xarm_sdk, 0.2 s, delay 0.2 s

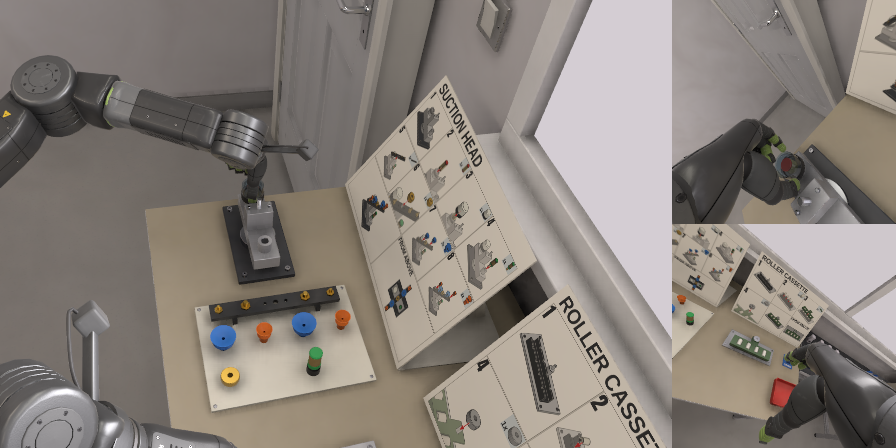R 525 -150 293, 0 0 -100, 100 0 0, 96, tips 15 -12 123, 21 106 124, 4 106 125, -13 107 122, -28 104 102. L 576 469 92, 1 0 -100, -7 -100 0, 29, tips 15 -16 124, 15 -77 125, 6 -43 74, -10 -41 65, -21 -39 60. Base. Camera 567 -392 954, 13 66 -74, 99 -7 11
right.set_servo_cartesian([525.1, -149.9, 292.8, -179.9, 0.1, 90.0])
right.set_gripper_position(850)
right.move_thumb(15.0, -12.0, 123.1)
right.move_index(21.1, 105.7, 124.2)
right.move_middle(4.0, 106.2, 125.3)
right.move_ring(-12.5, 106.7, 121.6)
right.move_little(-28.2, 104.4, 102.2)
left.set_servo_cartesian([576.4, 469.2, 91.6, 179.9, -0.6, -4.0])
left.set_gripper_position(253)
left.move_thumb(14.9, -16.5, 124.4)
left.move_index(14.9, -76.8, 125.3)
left.move_middle(6.3, -43.4, 73.9)
left.move_ring(-10.1, -40.6, 64.6)
left.move_little(-21.3, -38.9, 59.6)
base.move(0.0, 0.0, 0.0)

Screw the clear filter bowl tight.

right.set_servo_cartesian([525.9, -150.4, 292.2, -179.8, 0.1, 90.0])
left.set_servo_cartesian([575.5, 467.8, 90.5, 180.3, 0.3, 40.6])
left.set_gripper_position(250)
left.move_thumb(14.8, -16.6, 124.4)
left.move_index(14.8, -76.2, 125.3)
left.move_middle(6.3, -43.7, 73.7)
left.move_ring(-10.2, -40.6, 65.4)
left.move_little(-20.9, -38.8, 59.2)
base.move(-0.1, 0.0, 0.0)
